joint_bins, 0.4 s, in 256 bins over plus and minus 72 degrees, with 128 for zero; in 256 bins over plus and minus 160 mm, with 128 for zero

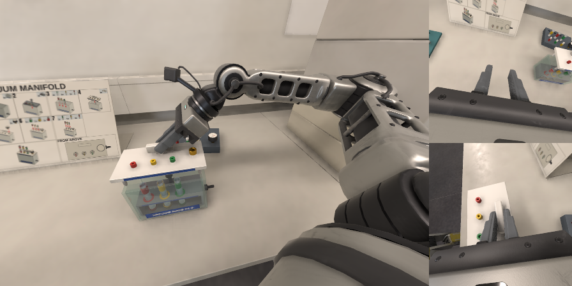R joints 102 67 -88 127 -73 47 -8, 404 -105 191, 31 70 -64, 92 -40 0, 14. L joints 95 93 -59 139 -84 66 27, 374 254 260, 71 -34 -62, -43 -90 0, 32. Torso joints 405. Base. Head -35 36. Camera 111 -51 393, 66 -47 -59, -58 -82 0

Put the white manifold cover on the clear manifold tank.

127 128 127 128 127 127 128 0 128 128 128 128 128 128 128 74 128 128 128 128 128 128
